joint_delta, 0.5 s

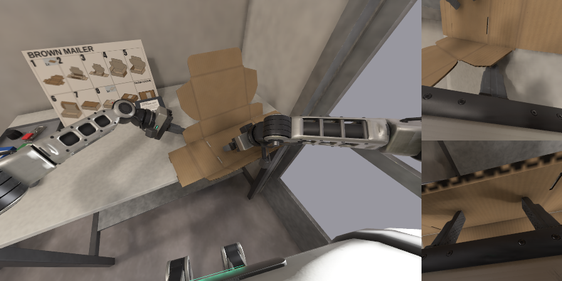R joints 62 62 -85 125 -140 60 -124, 444 -192 868, 54 17 -82, -30 95 0, 100. L joints 62 29 -72 75 108 -53 31, 527 7 892, 6 -79 -61, -4 61 -79, 0. Torso joints 406. Base. Head -12 48. Camera 116 -16 1278, 66 -14 -74, -21 -98 0

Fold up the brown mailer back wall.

R495494491489507497491500 L471516504520476577544500 B500500500
